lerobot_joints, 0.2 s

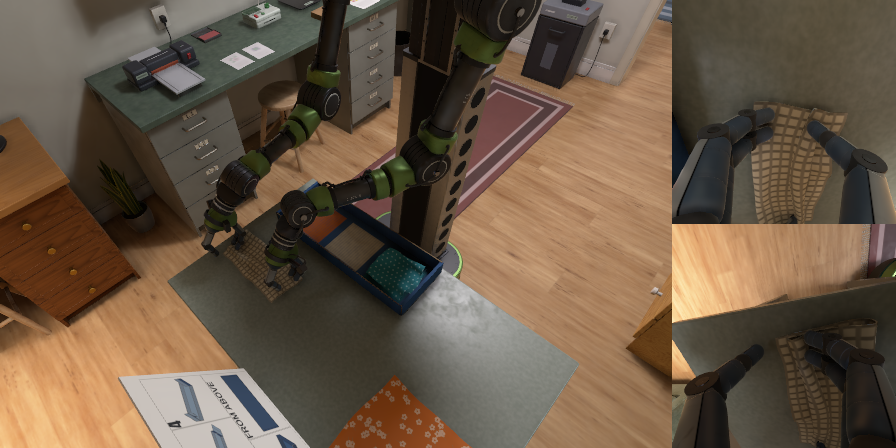R joints -12 15 74 -16 -41 -157, 658 -105 25, 17 -1 -98, -98 5 -17, 44, tips 0 -31 146, 12 30 146, -12 30 146. L joints -18 11 82 -18 -54 -154, 586 104 19, 3 1 -100, 100 4 3, 36, tips 0 34 145, 12 -19 146, -12 -19 146. Torso joints 700. Base. Camera 828 678 950, -38 -52 -77, -75 65 -7
{"right_j1.pos": -12.1, "right_j2.pos": 15.5, "right_j3.pos": 73.7, "right_j4.pos": -16.0, "right_j5.pos": -41.1, "right_j6.pos": -157.3, "right_grip.pos": 35, "right_thumb_x.pos": 0.0, "right_thumb_y.pos": -30.9, "right_thumb_z.pos": 145.5, "right_index_x.pos": 11.5, "right_index_y.pos": 30.0, "right_index_z.pos": 146.4, "right_middle_x.pos": -11.5, "right_middle_y.pos": 29.8, "right_middle_z.pos": 146.4, "left_j1.pos": -18.4, "left_j2.pos": 10.6, "left_j3.pos": 82.2, "left_j4.pos": -18.2, "left_j5.pos": -54.5, "left_j6.pos": -154.2, "left_grip.pos": 28, "left_thumb_x.pos": 0.0, "left_thumb_y.pos": 34.4, "left_thumb_z.pos": 145.3, "left_index_x.pos": 11.5, "left_index_y.pos": -18.6, "left_index_z.pos": 146.1, "left_middle_x.pos": -11.5, "left_middle_y.pos": -18.7, "left_middle_z.pos": 146.4, "t1.pos": 699.9, "forward.pos": 0.0, "left.pos": 0.0, "turn_left.pos": 0.0}

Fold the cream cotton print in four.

{"right_j1.pos": -12.1, "right_j2.pos": 15.5, "right_j3.pos": 73.7, "right_j4.pos": -16.0, "right_j5.pos": -41.1, "right_j6.pos": -157.3, "right_grip.pos": 35, "right_thumb_x.pos": 0.0, "right_thumb_y.pos": -30.9, "right_thumb_z.pos": 145.1, "right_index_x.pos": 11.5, "right_index_y.pos": 29.4, "right_index_z.pos": 146.4, "right_middle_x.pos": -11.5, "right_middle_y.pos": 29.5, "right_middle_z.pos": 146.3, "left_j1.pos": -18.4, "left_j2.pos": 10.6, "left_j3.pos": 81.9, "left_j4.pos": -18.3, "left_j5.pos": -54.1, "left_j6.pos": -154.2, "left_grip.pos": 41, "left_thumb_x.pos": 0.0, "left_thumb_y.pos": 55.4, "left_thumb_z.pos": 145.3, "left_index_x.pos": 11.5, "left_index_y.pos": -20.8, "left_index_z.pos": 147.2, "left_middle_x.pos": -11.5, "left_middle_y.pos": -19.1, "left_middle_z.pos": 147.1, "t1.pos": 699.7, "forward.pos": 0.0, "left.pos": 0.2, "turn_left.pos": 0.0}
